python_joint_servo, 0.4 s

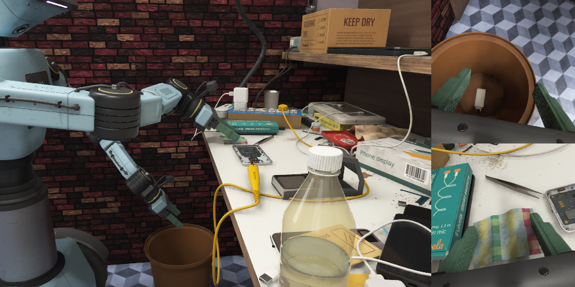R joints 82 9 -87 82 -152 78 81, 627 8 784, 82 -3 -57, -4 -100 0, 72. L joints 28 33 -74 88 -4 -56 -96, 456 188 409, 64 6 -77, 10 -100 0, 85. Torso joints 48. Camera 457 -908 1027, 12 95 -29, 99 -13 0
right.servo_j([1.435, 0.160, -1.524, 1.438, -2.659, 1.363, 1.416])
right.gripper.move(0.072)
left.servo_j([0.494, 0.581, -1.297, 1.533, -0.072, -0.984, -1.678])
left.gripper.move(0.085)
torso.move(0.048)

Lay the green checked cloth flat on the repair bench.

right.servo_j([1.516, 0.192, -1.460, 1.557, -2.580, 1.488, 1.392])
right.gripper.move(0.086)
